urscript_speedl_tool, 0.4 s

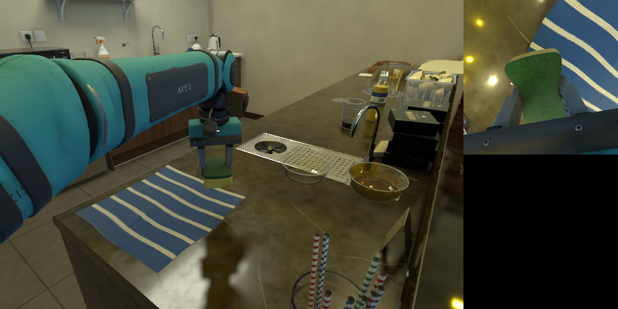R -38 317 571, 0 100 -1, -98 0 -18, 48. Camera 424, 0 44 90, 100 0 0

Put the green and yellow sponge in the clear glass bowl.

speedl(in_tool([-0.085, -0.221, 0.000, -0.01, -0.01, -0.11]), a=5)
rq_move(149)
